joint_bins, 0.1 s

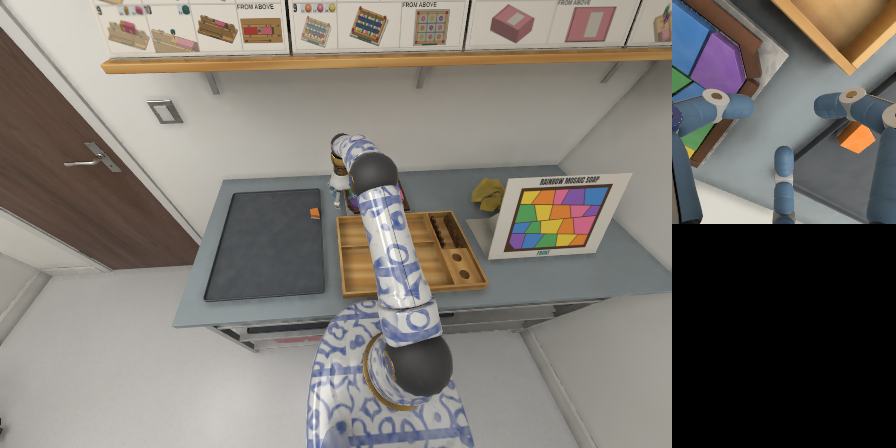R joints -10 56 -4 63 3 63 -93, 649 83 74, -2 -1 -100, -17 98 -1, 54, tips 0 -35 136, 30 18 136, -30 17 136. Torso joints 588. Base. Camera 14 146 744, 61 -4 -79, -6 -100 0

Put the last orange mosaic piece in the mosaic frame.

117 131 122 124 133 127 157 97 128 128 128 128 128 128 128 128 128 128 128 128 128
